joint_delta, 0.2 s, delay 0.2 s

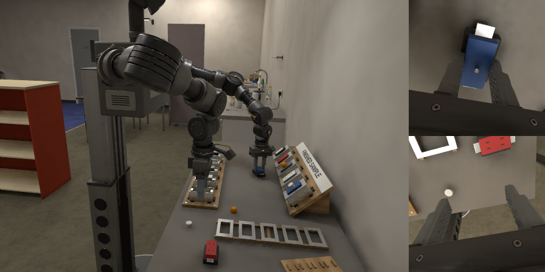R joints 102 56 -126 127 -65 -10 -24, 387 -364 207, 0 0 -100, 2 -100 0, 70. L joints 78 15 -125 57 -51 9 -109, 599 242 44, 0 0 -100, -93 -38 0, 32. Torso joints 929. Base. Camera 500 -1132 619, -14 95 -29, 99 15 2

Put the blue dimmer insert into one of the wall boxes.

R500501500499500500499500 L543530580690419402723489 B500500500
